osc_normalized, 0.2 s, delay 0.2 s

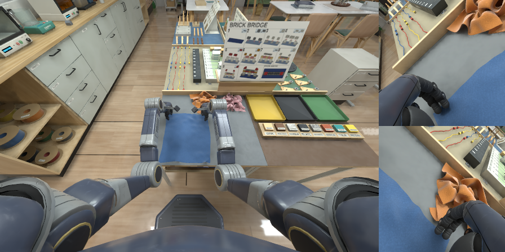R 625 -97 21, 0 0 -100, 99 15 0, 30, tips 15 24 124, 23 69 125, 6 70 125, -10 40 66, -21 39 60. L 634 132 19, 0 -1 -100, -99 15 0, 30, tips 15 -24 125, 24 -69 125, 6 -69 125, -10 -40 66, -21 -39 59. Base. Head 0 54. Camera 107 0 644, 58 0 -81, 0 -100 0

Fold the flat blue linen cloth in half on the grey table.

[0.000, 0.000, 0.000, 0.000, 0.000, 0.000, 0.38, 0.000, 0.000, 0.000, 0.000, 0.000, 0.000, 0.000, 0.000, 0.000, 0.000, 0.000, 0.000, 0.000, 0.000, 0.000, -0.002, -0.004, -0.002, 0.000, 0.000, 0.000, 0.36, 0.000, 0.000, 0.000, 0.000, 0.000, 0.000, 0.000, 0.000, 0.000, 0.000, 0.000, 0.000, 0.000, 0.000, 0.000, 0.000, 0.000, 0.000, 0.000, 0.000]
